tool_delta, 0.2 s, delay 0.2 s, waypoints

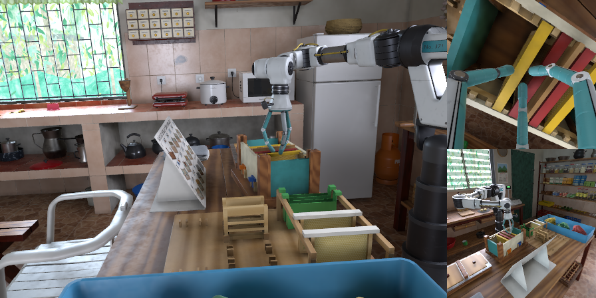R 189 329 1176, -3 100 -4, -18 3 98, 25, tips 0 -20 200, 15 11 200, -14 11 199. Base. Camera 496, -1 26 97, 100 4 0

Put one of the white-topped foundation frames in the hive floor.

R501500487500501500505t500498499i501501500m497500501 B500500500
